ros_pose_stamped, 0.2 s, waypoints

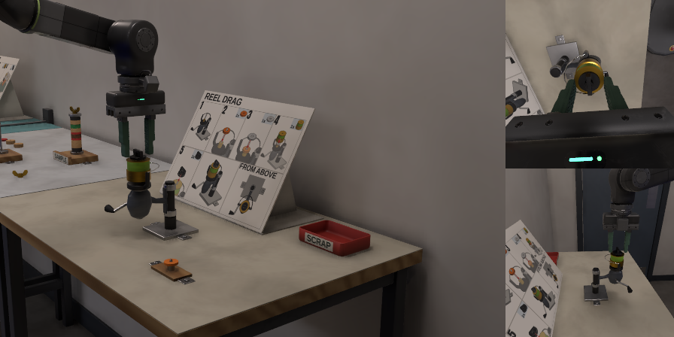R 619 229 193, 0 0 -100, -97 -25 0, 42. Camera 364 -1087 469, 35 91 -23, 93 -36 1
pose: {position: {x: 0.6189, y: 0.2286, z: 0.1929}, orientation: {x: -0.791, y: 0.612, z: 0.000, w: 0.001}}
gripper: {position: 0.0421}

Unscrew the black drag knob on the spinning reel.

pose: {position: {x: 0.6190, y: 0.2287, z: 0.1929}, orientation: {x: -0.791, y: 0.612, z: 0.000, w: 0.001}}
gripper: {position: 0.0021}
